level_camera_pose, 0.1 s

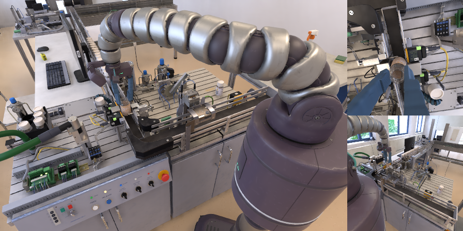R -261 589 811, -2 100 3, -89 0 -45, 37. Camera 1604, 0 64 76, 100 1 0
R435647453498600503411500455037

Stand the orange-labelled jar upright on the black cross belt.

R435637453498600503411500455000
